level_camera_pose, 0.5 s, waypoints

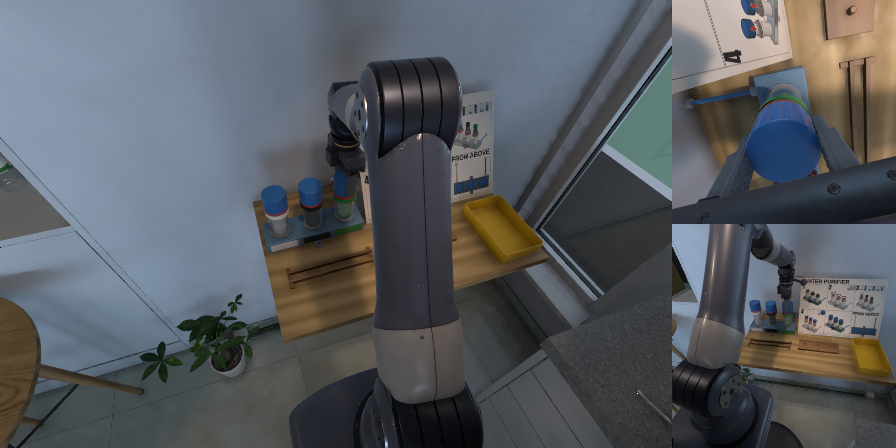R 23 563 609, 0 100 0, 41 0 -91, 57. Base. Head -17 50. Camera 719, 0 76 65, 100 0 0
R506641402500600500541500409057 B500500500 E500500

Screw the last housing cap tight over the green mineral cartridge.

R506641402500600500446500416053
